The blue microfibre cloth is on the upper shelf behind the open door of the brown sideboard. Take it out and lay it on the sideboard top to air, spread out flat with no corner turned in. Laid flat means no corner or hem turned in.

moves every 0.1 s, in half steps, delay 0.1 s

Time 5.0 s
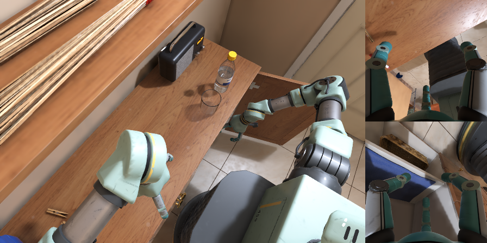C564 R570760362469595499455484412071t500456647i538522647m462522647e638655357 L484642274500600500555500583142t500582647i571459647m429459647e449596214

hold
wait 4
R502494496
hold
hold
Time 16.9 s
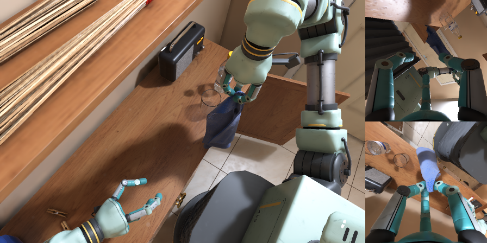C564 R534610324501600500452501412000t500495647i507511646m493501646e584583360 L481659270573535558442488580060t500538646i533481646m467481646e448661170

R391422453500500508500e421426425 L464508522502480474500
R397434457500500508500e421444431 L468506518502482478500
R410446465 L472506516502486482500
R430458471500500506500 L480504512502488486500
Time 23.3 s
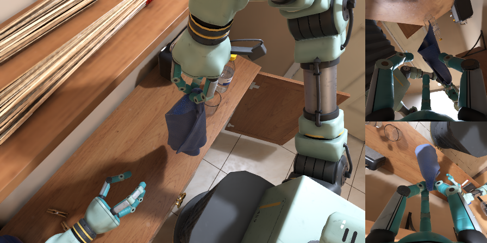C564 R506592313495600500452498412000t500495647i507511646m493501646e565565341 L471660276568517571428500569060t500538646i533481646m467481646e451669169

hold
hold
hold
hold
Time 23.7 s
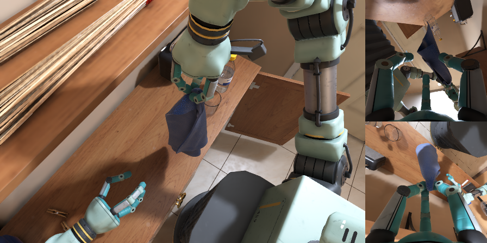C564 R506592313495600500452498412000t500495647i507511646m493501646e565565341 L471660276568517571428500569060t500538646i533481646m467481646e451669169

hold
hold
hold
hold
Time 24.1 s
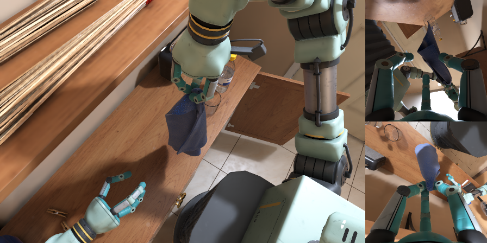C564 R506592313495600500452498412000t500495647i507511646m493501646e565565341 L471660276568517571428500569060t500538646i533481646m467481646e451669169

hold
hold
hold
hold
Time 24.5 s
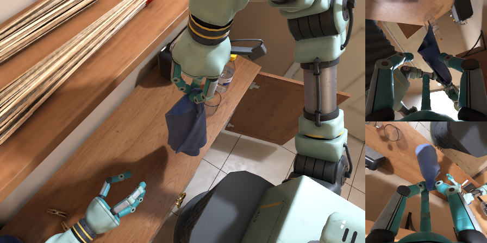C564 R506592313495600500452498412000t500495647i507511646m493501646e565565341 L471660276568517571428500569060t500538646i533481646m467481646e451669169

hold
hold
hold
hold
hold
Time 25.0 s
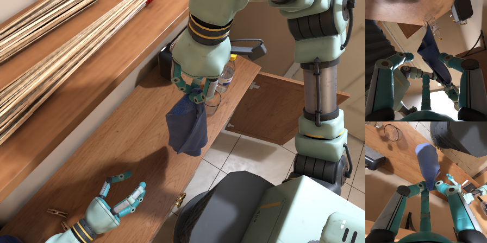C564 R506592313495600500452498412000t500495647i507511646m493501646e565565341 L471660276568517571428500569060t500538646i533481646m467481646e451669169

hold
hold
hold
hold
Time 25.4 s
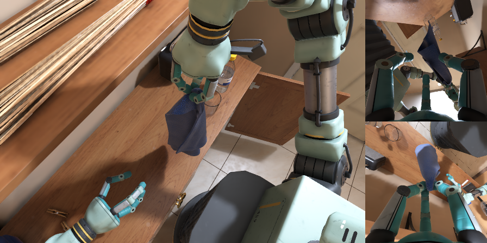C564 R506592313495600500452498412000t500495647i507511646m493501646e565565341 L471660276568517571428500569060t500538646i533481646m467481646e451669169

hold
hold
hold
hold
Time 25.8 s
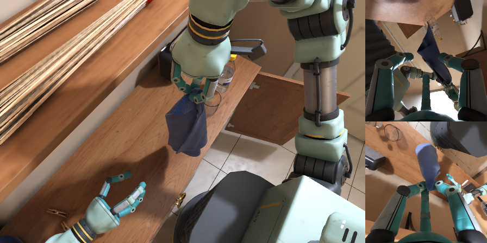C564 R506592313495600500452498412000t500495647i507511646m493501646e565565341 L471660276568517571428500569060t500538646i533481646m467481646e451669169

hold
R502498500500492500500 L508498506500504500500
R502498500500484500500 L516498514500508500500
R502498500500470500500 L526498526500516500500
R502498500500460500500 L534498534500522500500
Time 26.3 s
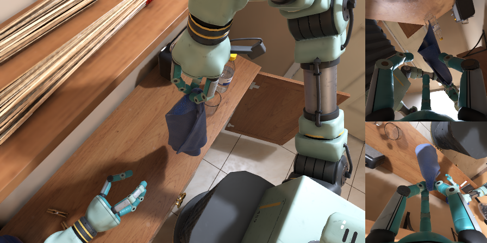C564 R506592312495600500457498410000t500495647i507511646m493501646e565565341 L472660277570517569430500571060t500538646i533481646m467481646e451669170

R502498500500452502500 L537498541500526500500
R502498498500450502500 L539498543500526502500
R502496498500448500500 L539500545500526502500
R502496498500448500500 L539500545500528502500
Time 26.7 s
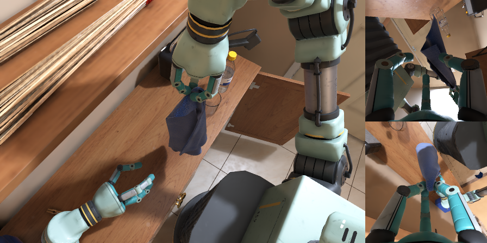C564 R506592312495600498484498401000t500495647i507511646m493501646e566565340 L479661284580517558441500581060t500538646i533481646m467481646e448669184

R500496498500448500500 L539500543500528500500
R500498498500448500500 L539498543500528500500
R502498498500454500500 L537498539500524500500
R502498498500460500500 L534498534500522500500
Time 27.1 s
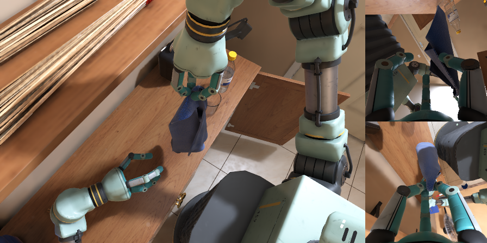C564 R506592312496600497509498400000t500495647i506511646m493500646e566564340 L484661289587517547453500588060t500538646i533481646m467481646e448669194

R502498498500468500500 L526498526500516500500
R502498498500476500500 L520498520498512500500
L512498512500508500500
R502498496500492500500 L508498504
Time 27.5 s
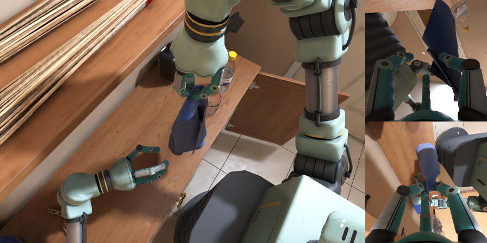C564 R506592312496600497526498403000t500495647i506511646m493500646e566564340 L488661294591517539461500592060t500538646i533481646m467481646e448668203

hold
hold
hold
hold
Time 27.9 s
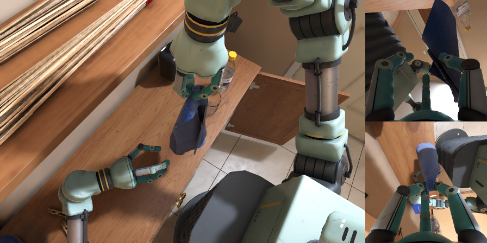C564 R506592312496600497528498404000t500495647i506511646m493500646e566564340 L489661294591517537462500593060t500538646i533481646m467481646e448667205

hold
hold
hold
L500498498
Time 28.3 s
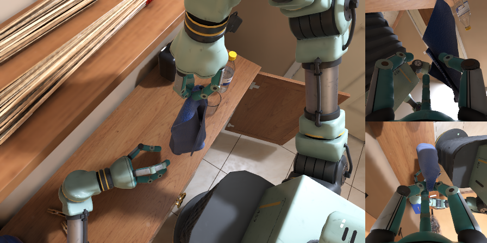C564 R506592312496600497528498404000t500495647i506511646m493500646e565564340 L489661294591517537462500593060t500538646i533481646m467481646e448667205

hold
hold
hold
R502496498
hold
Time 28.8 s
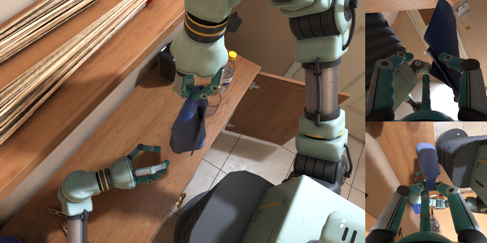C564 R506592312496600497528498404000t500495647i506511646m493500646e565564340 L488661294591517537462500593060t500538646i533481646m467481646e448667205

hold
R502498498
hold
hold
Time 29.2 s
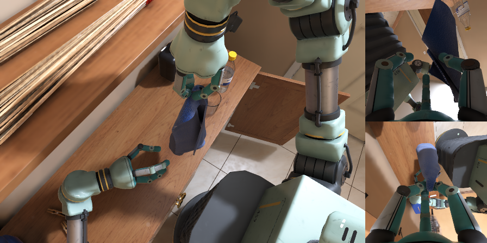C564 R506592312496600497528498404000t500495647i506511646m493500646e565564339 L488661294591517537462500593060t500538646i533481646m467481646e448667205

hold
hold
hold
hold
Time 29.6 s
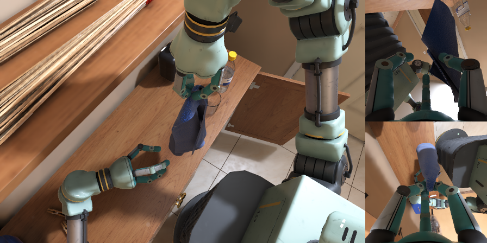C564 R505592312496600497528498404000t500495647i506511646m493500646e565564339 L488661294591517537462500593060t500538646i533481646m467481646e448667205

hold
hold
hold
hold
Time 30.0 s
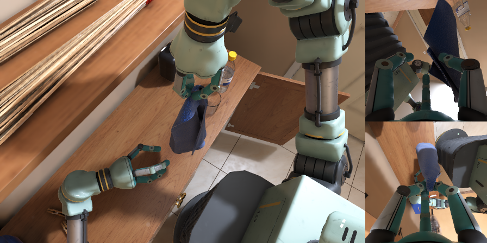C564 R505592312496600497528498404000t500495647i506511646m493500646e565564339 L488661294591517537462500593060t500538646i533481646m467481646e448667205

hold
hold
hold
hold
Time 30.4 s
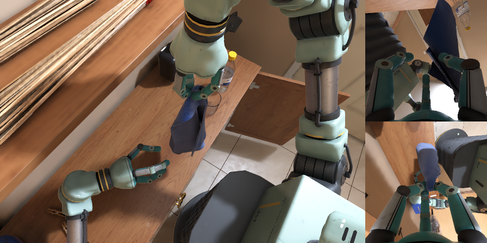C564 R505592312496600497528498404000t500495647i506511646m493500646e565564339 L488661294591517537462500593060t500538646i533481646m467481646e448667205

hold
hold
hold
hold
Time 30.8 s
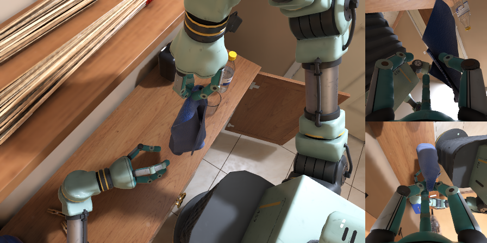C564 R505592312496600497528498404000t500495647i506511646m493500646e565564339 L488661294591517537462500593060t500538646i533481646m467481646e448667205

hold
hold
hold
hold
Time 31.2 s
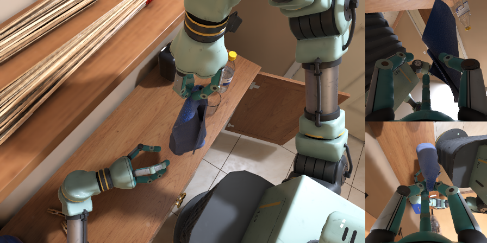C564 R505592312496600497528498404000t500495647i506511646m493500646e565564339 L488661294591517537462500593060t500538646i533481646m467481646e448667205

hold
L516494504500494502500t500496500i496502500m504502500
L532492510500488502500
L546492517500482500500t500496500i496502500m504502500
L554490519500478500500t500496500i496502500m504502500
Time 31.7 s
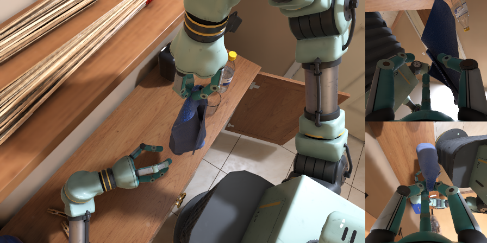C564 R505592312496600497528498404000t500495647i506511646m493500646e565564339 L492661295589518542458500591053t500534646i529483646m471483646e449669204

L554492517500476500500t500496500i496502500m504503500
L550494513500474500500t500496500i496502500
L544496509500476500500t500496500i496503500m504503500
L536496506500478500500t500496500i496503500m504502500
